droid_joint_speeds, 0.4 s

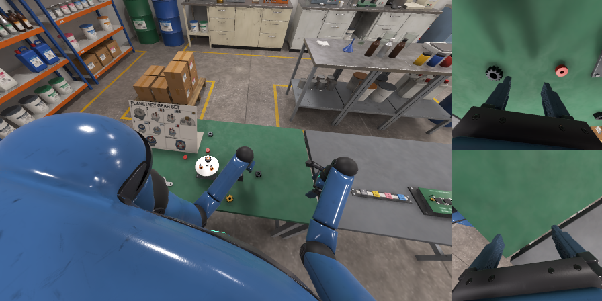R joints -4 21 94 3 -111 97, 561 -170 120, 6 6 -100, 100 -2 6, 94. L joints -9 3 108 -5 -95 12, 507 168 71, 29 4 -96, -8 100 2, 60. Torso joints 722. Base. Camera 92 38 818, 50 31 -81, 53 -85 0

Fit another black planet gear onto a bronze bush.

[0.00, 0.00, 0.01, 0.00, 0.00, 0.00, 0.00, -0.34, 0.23, -0.46, -0.03, 0.21, 0.20, 0.36, 0.000, 0.000, 0.000, 0.000]
